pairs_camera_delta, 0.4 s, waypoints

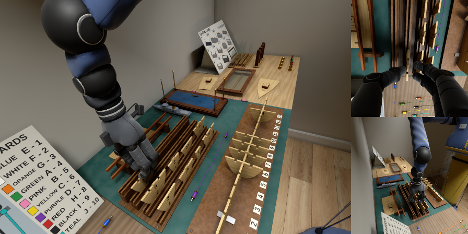R -99 137 479, 22 81 54, 82 14 -55, 16, tips 0 -20 177, 15 18 178, -15 19 178. Base. Camera 509, -12 -79 -59

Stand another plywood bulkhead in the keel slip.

position x=+4 y=+28 z=+22 rotation rx=-0.2 ry=-0.4 rz=+0.3 grip=-1 thumb thumb_x=+0 thumb_y=+0 thumb_z=+0 index index_x=+0 index_y=+1 index_z=+0 middle middle_x=+0 middle_y=+0 middle_z=+0 | base forward=+0 left=+0 turn_left=+0.0
